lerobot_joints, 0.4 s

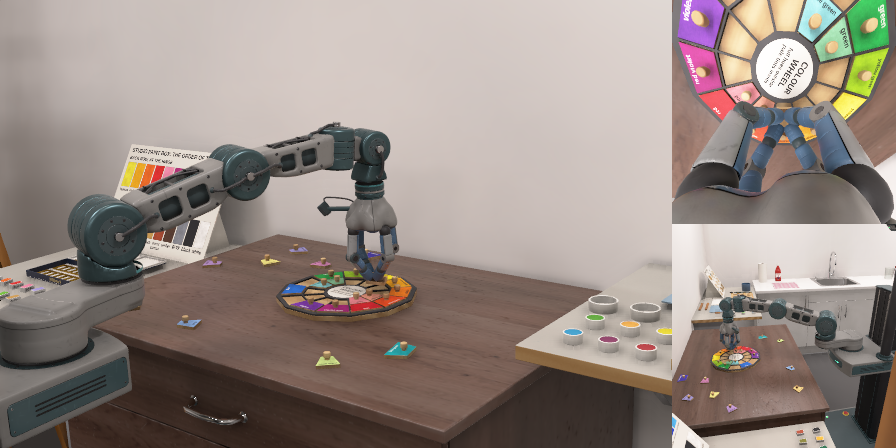R joints -5 27 68 27 -1 84 -2, 735 -187 911, 1 0 -100, 94 -33 1, 7, tips 0 -13 156, 13 0 156, 0 13 156, -13 0 157. Torso joints 585. Base. Camera -853 -1314 1508, 77 59 -25, 60 -80 -5
{"j1.pos": -5.4, "j2.pos": 27.2, "j3.pos": 67.9, "j4.pos": 27.2, "j5.pos": -0.9, "j6.pos": 84.2, "j7.pos": -1.8, "grip.pos": 5, "thumb_x.pos": 0.0, "thumb_y.pos": -12.8, "thumb_z.pos": 156.3, "index_x.pos": 13.4, "index_y.pos": 0.0, "index_z.pos": 156.3, "middle_x.pos": 0.0, "middle_y.pos": 13.4, "middle_z.pos": 156.4, "ring_x.pos": -12.7, "ring_y.pos": 0.0, "ring_z.pos": 156.5, "t1.pos": 584.9, "forward.pos": 0.0, "left.pos": 0.0, "turn_left.pos": 0.0}

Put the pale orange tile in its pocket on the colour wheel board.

{"j1.pos": -5.0, "j2.pos": 27.3, "j3.pos": 68.0, "j4.pos": 27.4, "j5.pos": -2.6, "j6.pos": 83.6, "j7.pos": 0.9, "grip.pos": 0, "thumb_x.pos": 0.0, "thumb_y.pos": -4.6, "thumb_z.pos": 152.2, "index_x.pos": 0.4, "index_y.pos": 0.0, "index_z.pos": 149.1, "middle_x.pos": 0.0, "middle_y.pos": -0.6, "middle_z.pos": 149.3, "ring_x.pos": 0.2, "ring_y.pos": 0.0, "ring_z.pos": 150.0, "t1.pos": 584.9, "forward.pos": 0.0, "left.pos": 0.0, "turn_left.pos": 0.0}
